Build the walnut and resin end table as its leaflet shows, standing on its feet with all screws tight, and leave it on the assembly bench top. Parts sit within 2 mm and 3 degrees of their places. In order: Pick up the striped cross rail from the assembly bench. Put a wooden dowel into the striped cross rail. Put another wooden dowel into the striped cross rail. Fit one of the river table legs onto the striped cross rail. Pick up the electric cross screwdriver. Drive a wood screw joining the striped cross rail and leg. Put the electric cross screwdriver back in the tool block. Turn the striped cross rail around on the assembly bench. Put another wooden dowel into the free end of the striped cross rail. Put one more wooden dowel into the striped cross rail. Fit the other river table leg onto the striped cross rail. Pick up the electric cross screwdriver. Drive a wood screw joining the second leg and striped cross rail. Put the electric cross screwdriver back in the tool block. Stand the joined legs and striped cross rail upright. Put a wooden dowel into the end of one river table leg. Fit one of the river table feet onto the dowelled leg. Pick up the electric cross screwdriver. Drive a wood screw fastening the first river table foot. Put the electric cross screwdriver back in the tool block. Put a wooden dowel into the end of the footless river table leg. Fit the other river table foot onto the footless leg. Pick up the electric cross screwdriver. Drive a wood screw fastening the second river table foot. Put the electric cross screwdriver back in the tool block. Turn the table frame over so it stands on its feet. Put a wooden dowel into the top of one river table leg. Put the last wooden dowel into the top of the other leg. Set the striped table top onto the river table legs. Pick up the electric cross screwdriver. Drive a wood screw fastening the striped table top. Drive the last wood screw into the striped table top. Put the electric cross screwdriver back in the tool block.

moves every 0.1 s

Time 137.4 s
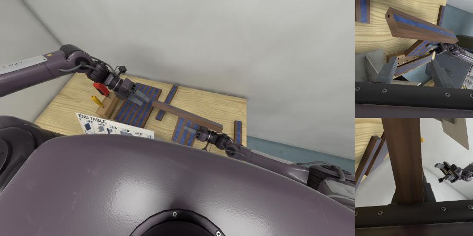C565 R510655312409502542473421445022e610596242 L461623329568571482569429483062e377548278

R497491501477498512500
R497491500478498512500
R497491500478498512500
R496492500477498512500
R496496498477498511500
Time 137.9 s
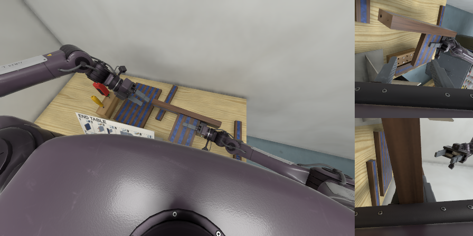C565 R507652312407500538494401487022e609597240 L461623329568571482569429483062e377548278

R496502496477498510500e496504501
R496505497476499510500e495505502
R497505498476499509500
R498505498476498509500
R498504499476498509500
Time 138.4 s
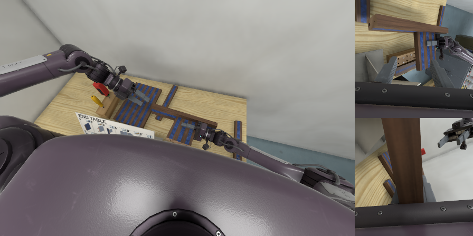C565 R505656312406502534511407536022e607600240 L461623329568571482569429483062e377548278

R498505500476499509500
R498505500476499509500
R497507499476499509500
R496506499476499508500e487511497
R497507499476498508500e484514495
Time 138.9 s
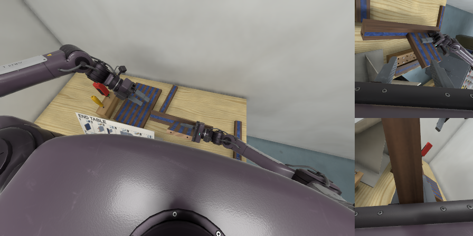C565 R503660312405503530522438575022e602604239 L461623329568571482569429483062e377548278

R497507500476499509500e482514497
R497507500476499509500e481514499
R496507499476499509500e480513500
R497507499475499509500e476514501
R497509499476499508500e471516503
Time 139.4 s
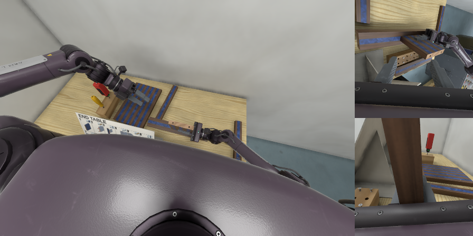C565 R502666312404502526526485595022e592612238 L461623329568571482569429483062e377548278

R497517499483499507500e470512512
R497524498489499505500e472507522
R499524499495500502500e476503525
R500521499e481499524
R500511498e489499516
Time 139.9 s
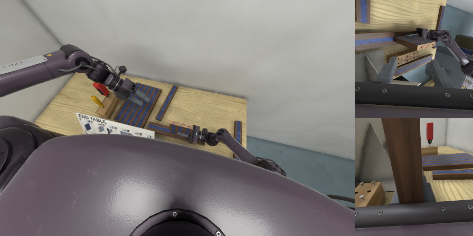C565 R501678312403500526526500597022e578615247 L461623329568571482569429483062e377548278

Re496500507
R501498497
hold
L503499497500500501460
L514497488501500503460
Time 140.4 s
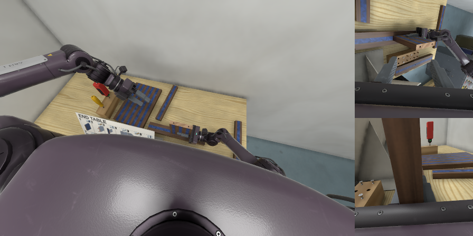C565 R501678312403500526526500597022e577615248 L462623329568572482569430483062e377548278

R501499499 L527496478503500506460
L538497470504500509500
L543499466504500511464
Re493500507 L544506466504500512500
L544514466504500513500
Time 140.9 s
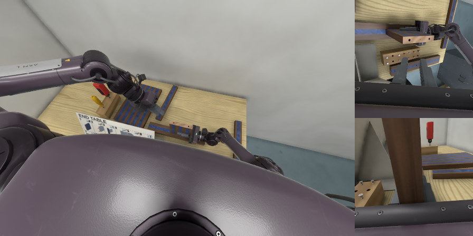C565 R501678313403500525525500597022e576615250 L483625312552584487581446478020e380548287

R501500499 L541522468504500514500
L539527470504500514500e552503563
L535530470504499514500e565506560
L531532471504499515500e576514553
L530534470504500515500
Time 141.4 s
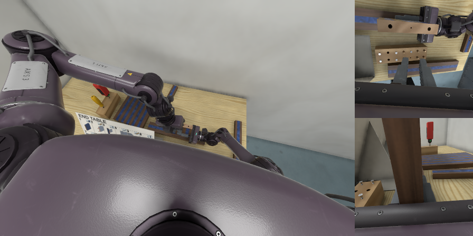C565 R500678313403500525525500597022e575615249 L503641296527596494593472476020e412551318

L530535471504500515500
L527537471504500516500
L525540471504500517500
L519542476503500512500
L513541483501500506500
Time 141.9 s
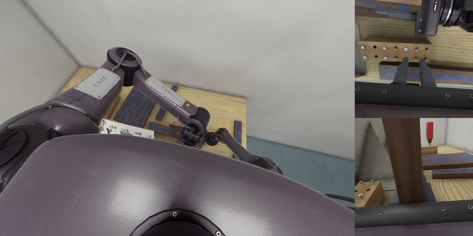C565 R500678313403500526526500597022e574615249 L515663282501600500597499475020e458566324

L505533492
L500522497
L499514499
L500508499
L500504500e497504499
